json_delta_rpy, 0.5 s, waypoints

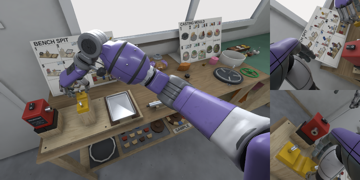R 537 65 162, 22 0 -98, 0 100 0, 37, tips 15 21 124, 21 73 125, 4 73 125, -12 73 121. L 515 331 252, 41 9 -91, -71 65 -26, 89, tips 15 5 124, 21 -98 126, 4 -99 125, -13 -99 122. Base. Head -22 45. Camera 162 -30 493, 65 -26 -71, -37 -93 0

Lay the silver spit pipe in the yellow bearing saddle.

{"right": {"position": {"x": 0.0, "y": 0.0, "z": 4.0}, "rotation": {"roll": 0.2, "pitch": -2.2, "yaw": 0.0}, "grip": 0.34, "thumb": {"thumb_x": 0.1, "thumb_y": 1.4, "thumb_z": -0.5}, "index": {"index_x": 0.0, "index_y": -2.5, "index_z": 0.4}, "middle": {"middle_x": 0.0, "middle_y": -2.6, "middle_z": -0.3}, "ring": {"ring_x": 0.0, "ring_y": -2.4, "ring_z": 0.0}}, "left": {"position": {"x": -0.2, "y": 0.3, "z": 0.9}, "index": {"index_x": -0.8, "index_y": -0.4, "index_z": -0.5}, "ring": {"ring_x": 0.0, "ring_y": 0.1, "ring_z": 0.0}}}
